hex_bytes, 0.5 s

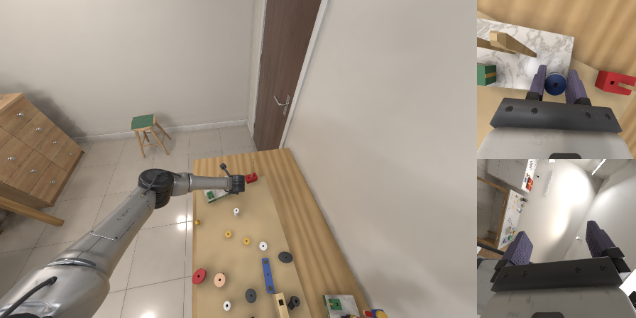R 83 -155 -465, -81 20 -56, 15 -84 -52, 94. L -46 767 445, -23 85 48, 90 0 43, 35. Base. Head 25 51. Camera 833, 0 78 63, 100 0 0

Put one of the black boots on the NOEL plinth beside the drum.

8008008008008008000007DB80D7BE800800800786800800800800800
